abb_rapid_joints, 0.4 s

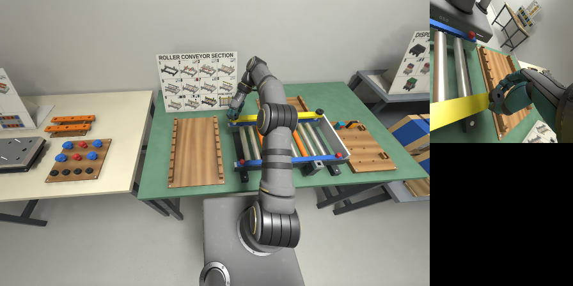R joints 9 54 8 48 21 104 -132, 522 21 938, 0 0 -100, -63 78 0, 29, tips 13 18 105, 20 60 106, 5 60 105. Torso joints 505. Base. Camera 11 154 1466, 57 -4 -82, -7 -100 0
MoveAbsJ [9.4,53.8,7.9,48.0,21.1,103.8,-131.6], vmax, fine, tool0;
g_MoveTo 29.2;
Set_thumb [12.9,17.8,104.6];
Set_index [20.1,59.6,105.5];
Set_middle [5.2,59.8,105.5];
Set_torso [505.1];
Set_base [0.0,0.0,0.0];

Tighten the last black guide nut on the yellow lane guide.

MoveAbsJ [11.3,48.7,7.3,56.6,25.2,96.0,-124.9], vmax, fine, tool0;
g_MoveTo 11.2;
Set_thumb [16.1,48.9,93.3];
Set_index [18.0,45.1,101.3];
Set_middle [4.4,42.9,99.3];
Set_base [0.0,0.1,0.0];
